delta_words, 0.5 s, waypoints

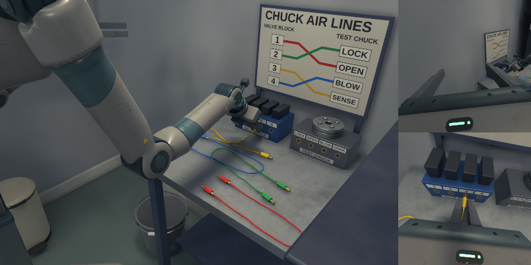R 202 577 1024, 47 73 50, 73 0 -69, 14. L -306 265 1296, 97 7 23, 23 2 -97, 128. Base. Camera 629, -1 50 87, 100 2 0

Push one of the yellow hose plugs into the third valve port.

R right 6 up 4 away 6 tipaway 0 close 14 L left 1 tipaway 0 B499500500
